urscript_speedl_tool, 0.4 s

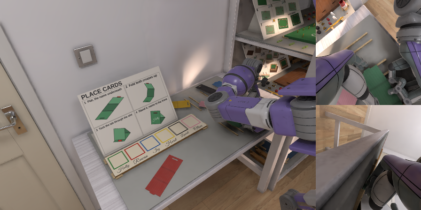R 354 711 787, -63 33 70, -72 7 -69, 0, tips 22 44 81, 17 48 125, 6 44 74, -10 40 66. L 381 660 837, -42 87 -27, -73 -50 -47, 96, tips 15 12 123, 21 -106 124, 4 -106 125, -13 -107 122. Base. Camera 1531, -5 58 81, 100 9 0

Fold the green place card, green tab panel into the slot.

speedl(in_tool([0.000, 0.000, 0.000, 0.00, 0.00, 0.00]), a=5) # right
rq_move(255) # right
set_thumb([0.000, 0.000, 0.000]) # right
set_index([0.000, 0.000, 0.000]) # right
set_middle([0.000, 0.000, 0.000]) # right
set_ring([0.000, 0.000, 0.000]) # right
speedl(in_tool([0.001, 0.027, 0.018, 0.00, 0.00, 0.00]), a=5) # left
rq_move(0) # left
set_thumb([0.000, 0.000, 0.000]) # left
set_index([0.000, 0.000, 0.000]) # left
set_middle([0.000, 0.000, 0.000]) # left
set_ring([0.000, 0.000, 0.000]) # left
set_base([0.000, 0.000, 0.000])
